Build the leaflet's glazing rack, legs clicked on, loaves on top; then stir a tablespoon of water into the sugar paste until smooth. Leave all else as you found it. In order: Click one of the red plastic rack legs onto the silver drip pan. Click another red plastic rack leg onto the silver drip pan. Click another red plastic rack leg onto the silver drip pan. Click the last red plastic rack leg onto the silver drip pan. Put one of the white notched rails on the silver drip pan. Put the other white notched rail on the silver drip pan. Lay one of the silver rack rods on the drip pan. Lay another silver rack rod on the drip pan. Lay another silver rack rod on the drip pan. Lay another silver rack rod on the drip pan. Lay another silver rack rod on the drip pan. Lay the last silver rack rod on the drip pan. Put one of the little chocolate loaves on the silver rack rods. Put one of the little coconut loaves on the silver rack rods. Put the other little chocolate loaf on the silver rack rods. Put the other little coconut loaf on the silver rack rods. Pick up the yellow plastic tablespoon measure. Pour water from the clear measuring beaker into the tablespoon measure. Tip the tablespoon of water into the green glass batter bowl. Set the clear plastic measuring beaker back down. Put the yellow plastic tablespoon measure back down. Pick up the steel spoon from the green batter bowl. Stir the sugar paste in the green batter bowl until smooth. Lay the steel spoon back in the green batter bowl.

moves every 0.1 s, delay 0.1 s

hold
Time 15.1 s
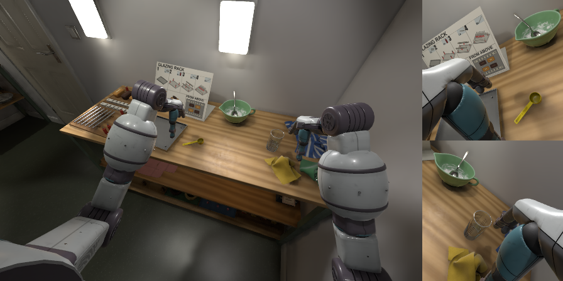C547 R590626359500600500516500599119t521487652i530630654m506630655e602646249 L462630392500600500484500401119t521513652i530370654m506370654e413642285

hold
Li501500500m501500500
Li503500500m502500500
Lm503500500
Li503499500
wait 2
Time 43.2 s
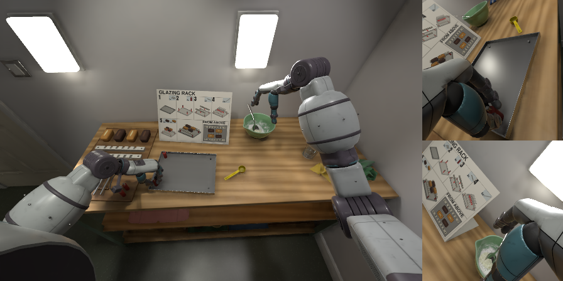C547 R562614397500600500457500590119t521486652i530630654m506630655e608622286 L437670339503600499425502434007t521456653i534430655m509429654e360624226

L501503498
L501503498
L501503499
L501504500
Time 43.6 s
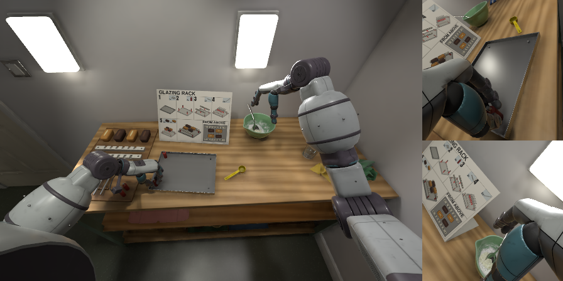C547 R562614397500600500457500590119t521486652i530630654m506630655e608622286 L437670339503600500425502434007t521456653i534430655m509429654e360624225

L501504502
L500504502
L499504502
L499506501t503484495i498509496m499507497
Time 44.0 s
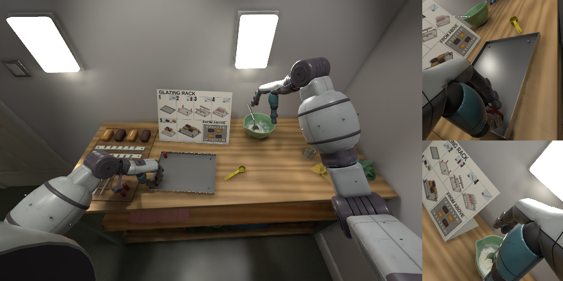C547 R562614397500600500457500590119t521486652i530630654m506630655e608622287 L437670339502600499425501434007t521457653i534430655m509429654e360624226

L499508500
L499511500
L499513500t502484495i498508497m500508497
L499513501
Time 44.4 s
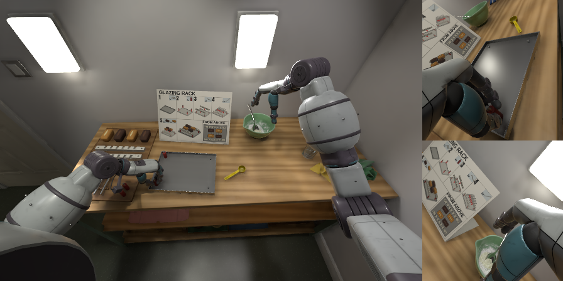C547 R562614397500600500457499590119t521486652i530630654m506630655e608622287 L437671339503600500425502434006t522457653i534430654m509429653e360624227

hold
hold
hold
L499507500
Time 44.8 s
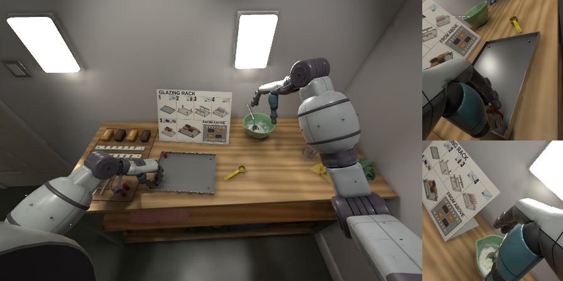C547 R562614397499600500457500590119t521486652i530630654m506630655e608622287 L437671340503600500425502434007t522457653i533430654m509430653e360624226

L500503500
L500498500e502502500
L500493500
L500489500
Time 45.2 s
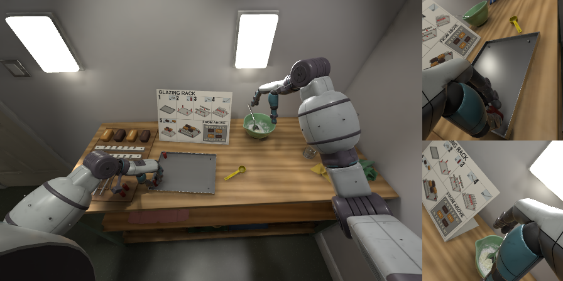C547 R562614396500600500457500590119t521486652i530630654m506630655e608622286 L437670338503600499425501434007t522457653i533430654m509429654e360624225

L500487500
L501489499
L501490499
hold
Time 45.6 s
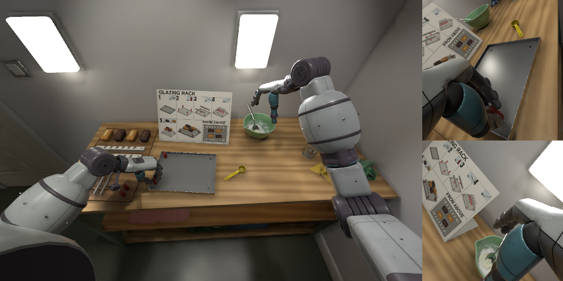C547 R562614397500600500457499590119t521486652i530630654m506630655e608622286 L437665338503600499425502434007t522457653i533430654m509429654e359623227

hold
hold
L500500500
L500502500
L498510501500500499500
